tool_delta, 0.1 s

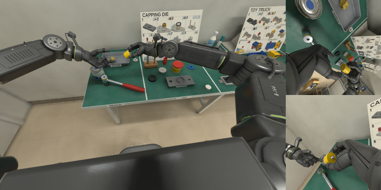R -67 292 436, -88 37 -28, -30 0 95, 27, tips 13 19 105, 20 59 105, 5 58 105, -8 36 47, -18 35 43. L -163 294 421, 98 -8 19, -5 -99 -16, 36, tips 12 -6 104, 13 -72 106, 6 -36 62, -8 -34 55, -18 -33 50. Base. Camera 490, 0 84 55, 100 0 0

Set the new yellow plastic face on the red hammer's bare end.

R500492489500516500485t502515497i499492498m500494498r500499501l500500500 L485496536494510490499t500500501i500500500m500500499r500500500l500500500 B500500500
